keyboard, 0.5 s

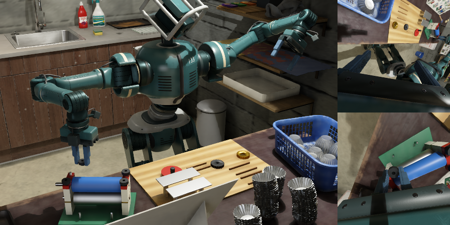R -282 686 1122, 1 100 0, 96 -1 -30, 25. L 479 505 1625, -51 79 -35, -72 -61 -32, 110. Base. Camera 851, 0 42 91, 100 0 0

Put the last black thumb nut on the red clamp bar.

R> a32 f5 s22 q20 x25
